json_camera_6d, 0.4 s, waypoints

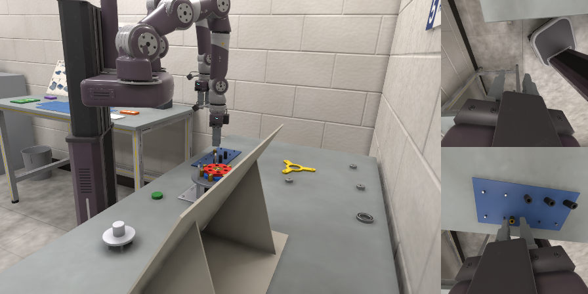R -16 -19 1186, -4 95 31, -10 30 -95, 24. L -79 -201 1464, -5 95 31, -62 21 -76, 40. Base. Camera 409, 4 -95 -31
{"right": {"position": [-0.016, -0.019, 1.186], "rotation": [0.994, 0.066, -0.086, -0.102, 0.304, -0.947], "gripper": 0.024}, "left": {"position": [-0.079, -0.201, 1.464], "rotation": [0.784, 0.229, -0.577, -0.619, 0.209, -0.757], "gripper": 0.040}, "base": [0.000, 0.000, 0.000]}

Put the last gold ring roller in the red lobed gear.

{"right": {"position": [-0.015, -0.020, 1.194], "rotation": [0.994, 0.065, -0.090, -0.106, 0.307, -0.946], "gripper": 0.024}, "left": {"position": [-0.079, -0.201, 1.463], "rotation": [0.783, 0.231, -0.577, -0.619, 0.210, -0.757], "gripper": 0.040}, "base": [0.000, 0.000, 0.001]}
